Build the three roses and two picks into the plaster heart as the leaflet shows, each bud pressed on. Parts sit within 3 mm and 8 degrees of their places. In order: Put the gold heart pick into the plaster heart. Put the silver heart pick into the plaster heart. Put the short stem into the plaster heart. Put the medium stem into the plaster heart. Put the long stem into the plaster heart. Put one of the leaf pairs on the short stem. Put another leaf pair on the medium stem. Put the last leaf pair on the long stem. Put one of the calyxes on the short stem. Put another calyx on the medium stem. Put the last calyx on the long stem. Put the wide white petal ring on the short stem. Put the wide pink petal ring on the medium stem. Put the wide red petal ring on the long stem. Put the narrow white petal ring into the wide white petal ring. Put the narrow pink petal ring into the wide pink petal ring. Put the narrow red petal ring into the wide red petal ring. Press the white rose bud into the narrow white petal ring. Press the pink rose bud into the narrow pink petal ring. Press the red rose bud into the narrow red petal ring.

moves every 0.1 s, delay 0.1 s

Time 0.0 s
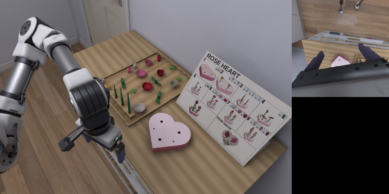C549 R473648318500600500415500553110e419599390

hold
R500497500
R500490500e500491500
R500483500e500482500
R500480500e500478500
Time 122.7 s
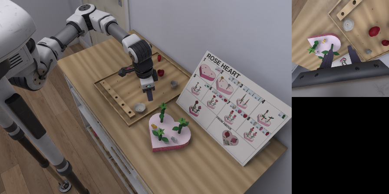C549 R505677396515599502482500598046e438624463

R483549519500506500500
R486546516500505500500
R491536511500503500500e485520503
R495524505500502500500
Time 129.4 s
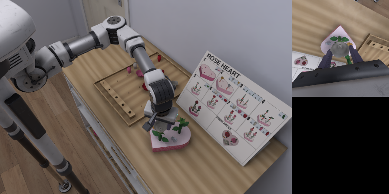C549 R517681361505599513406501534054e473621434

hold
hold
hold
hold
R500498500
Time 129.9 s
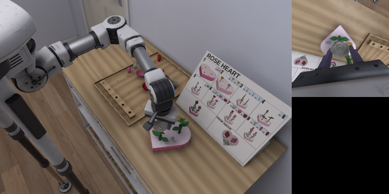C549 R518681361505599513406500534054e473621434

R500497500
R501498500
R501499499
R501501499
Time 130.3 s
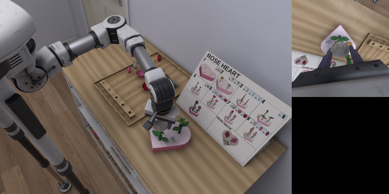C549 R518680361505599513406500534054e473621434

R501503500
R500505500
R500506500
R500506500
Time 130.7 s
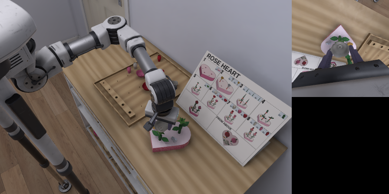C549 R518682361505599513406500534054e473621434

R500506500
R500506500
R500506501
R500505501
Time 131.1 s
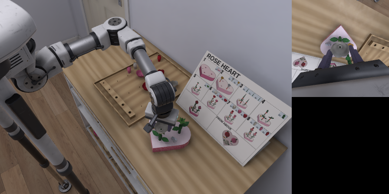C549 R518684361505599513406500534054e474622434

R500504500
R500502500500500500515
R500501500500500500511
hold
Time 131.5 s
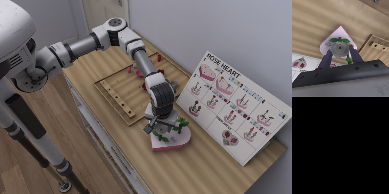C549 R518686361505599513406500534054e474623434

hold
hold
hold
hold
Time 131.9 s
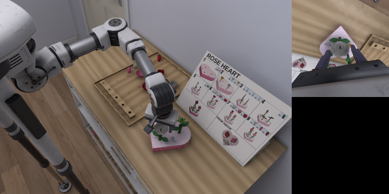C549 R518686361505599513406500534065e474623434

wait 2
R500491500
R500481503
R502473515500498500500
R504472528500496501507
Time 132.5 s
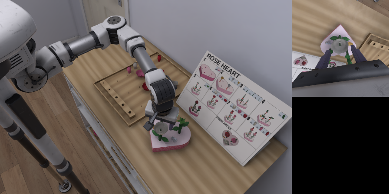C549 R518680362505599513406500534065e473621434

R506476542499493501500
R506483551498490501500
R504493555498489500500
R502502554498489500500
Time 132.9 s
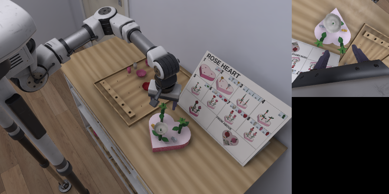C549 R520671380503599511403500522072e464617443

R498512552498489501500e471512527
R493519550498489501500e469516526
R488524549499489500500
R485524548499488500500
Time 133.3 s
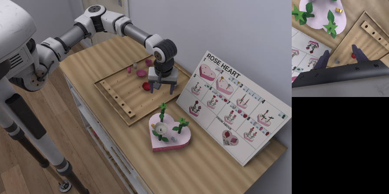C549 R519677402500600508400500506072e451621455

R483524548498488500500
R482523548498489500500
R481522548498489500500
R481520548498489500500
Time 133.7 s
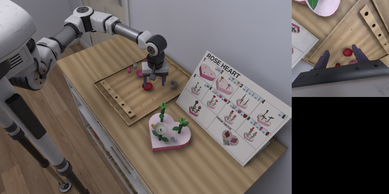C549 R511687423499600505401500489072e435627464

R481519548498488500500
R483517549499488499500
R484516551499489499500
R484516552498489500500e469513505
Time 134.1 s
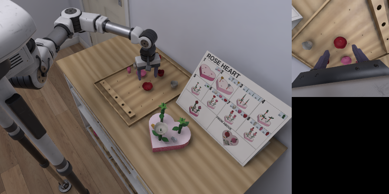C549 R503695443500600503404500472072e419631469

R484515550498490500500
R485514544499493499500
R488513533500496499500
R492511521
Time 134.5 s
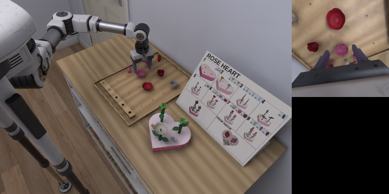C549 R497701463500600500408500461072e408636471

R496506510
R499502503
hold
hold
hold
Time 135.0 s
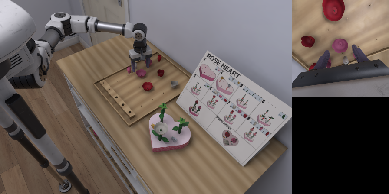C549 R495704467500600500408500460072e405637471

R501510498
R501521497500500501500
R500525498
R499520499
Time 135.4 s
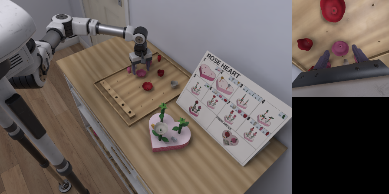C549 R496709466499600500408499460072e406639471

R499511499
R499504500
hold
R500500500500500500460
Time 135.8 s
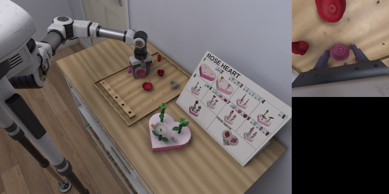C549 R495714466499600500408499460072e406641470

R500499500500500500460
R500499500500500500460
R500500500500500500460
R500500500500500500460
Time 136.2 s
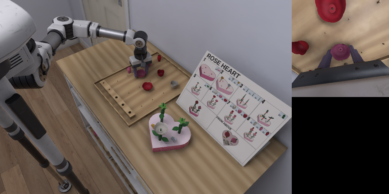C549 R495713466499600500408499460054e406641470

R500500500500500500490
R500500500500500500490
R500500500500500500490
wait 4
R500491500
R500481498
R505471488500499500500
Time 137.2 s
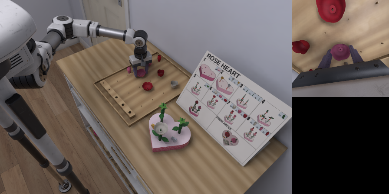C549 R495711466499600500408500460054e406641471

R511467476500497500500
R519468468500495500500
R524473463500494500500e527491497
R527476461500493500500
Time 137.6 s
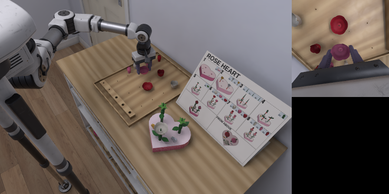C549 R501698456500600500411500455054e410634471

R528478459499492500500
R529478459499492500500
R528478458500493500500
R527480458500493500500
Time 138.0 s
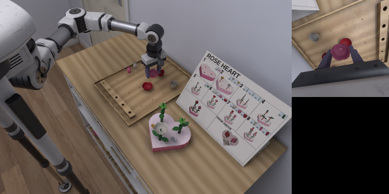C549 R513688438499600500416499446054e425630468

R526482458500493500500
R526483457500493500500
R526483455500492499500
R524483453500492499500
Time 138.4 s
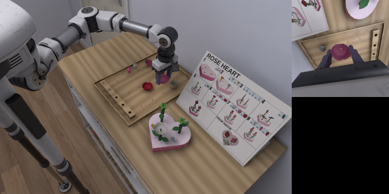C549 R524680420499600500422499437054e442626461

R522484452500493499500
R519486451500493500500e534495475
R517488451500493500500
R513490450500493500500
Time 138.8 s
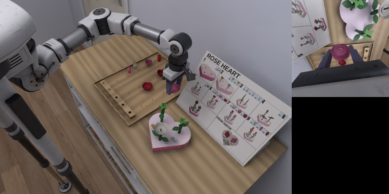C549 R533674400499600500430500429054e457622451

R510491449500493499500
R505495450499493499500
R501500454499495500500
R498505466
